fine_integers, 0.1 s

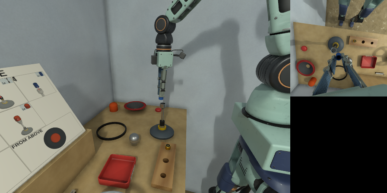R 405 -126 247, 3 -1 -100, -37 93 -2, 21. Base. Camera 315 494 455, 25 -90 -35, -97 -26 -1
40508,-12597,24652,-5850,30598,-223,2124,0,0,0

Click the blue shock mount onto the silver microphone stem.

39935,-14743,24491,-5108,30955,-149,1221,-7,0,0
